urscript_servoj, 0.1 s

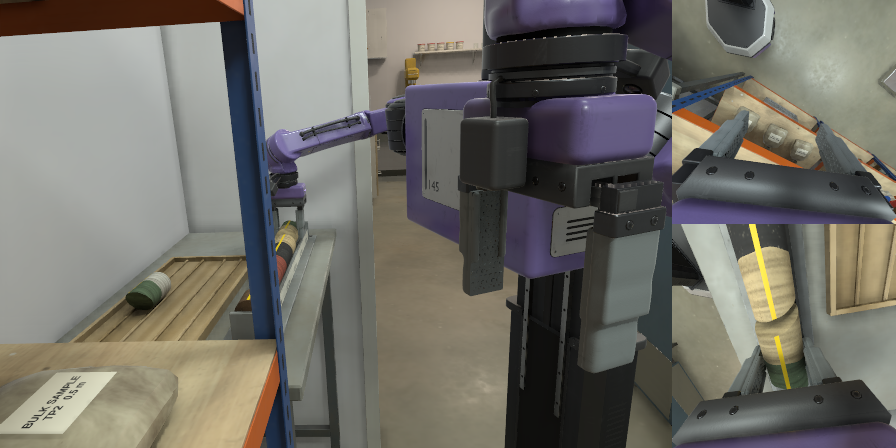R joints 85 121 84 126 -65 -96 148, 279 -507 65, 0 0 -100, 92 -40 0, 51. L joints 135 97 77 126 -1 -163 107, 329 400 270, 0 0 -100, 0 100 0, 94. Torso joints 760. Base. Camera 527 618 403, -30 -91 -27, -94 33 -5
servoj([1.4770, 2.1068, 1.4708, 2.2069, -1.1387, -1.6735, 2.5909]) # right
rq_move(117) # right
servoj([2.3526, 1.6959, 1.3371, 2.2000, -0.0174, -2.8523, 1.8694]) # left
rq_move(0) # left
set_torso([0.760])
set_base([0.000, 0.000, 0.0000])

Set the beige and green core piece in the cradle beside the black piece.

servoj([1.4765, 2.1050, 1.4670, 2.2098, -1.1444, -1.6684, 2.5937]) # right
rq_move(144) # right
servoj([2.3523, 1.6981, 1.3374, 2.2003, -0.0171, -2.8536, 1.8689]) # left
